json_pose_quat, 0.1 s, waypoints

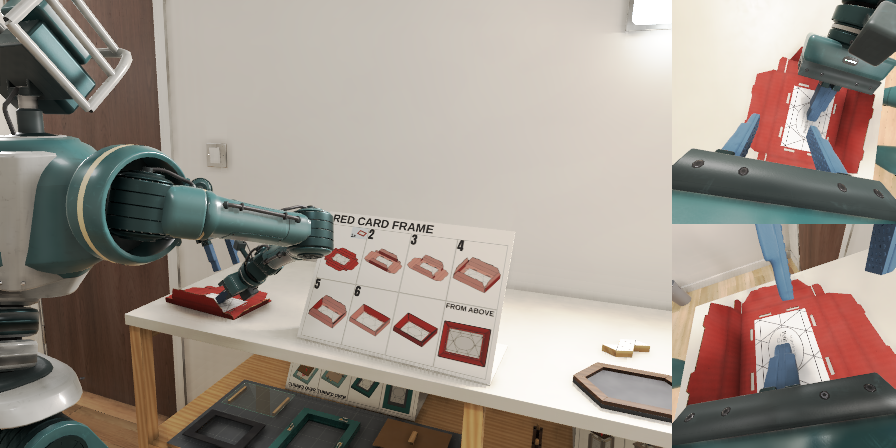R 489 27 817, 2 78 -63, 100 -2 1, 0. L 545 60 893, 2 -36 -93, -100 -1 -2, 66. Base. Camera -461 -854 1287, 85 48 -21, 50 -87 1
{"right": {"position": [0.489, 0.027, 0.817], "rotation": [0.299, -0.643, -0.632, -0.313], "gripper": 0.000}, "left": {"position": [0.545, 0.060, 0.893], "rotation": [0.124, 0.696, -0.694, 0.138], "gripper": 0.066}, "base": [0.000, 0.000, 0.000]}

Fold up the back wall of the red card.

{"right": {"position": [0.486, 0.025, 0.805], "rotation": [0.294, -0.646, -0.636, -0.302]}, "left": {"position": [0.564, 0.059, 0.879], "rotation": [0.099, 0.700, -0.699, 0.106]}}
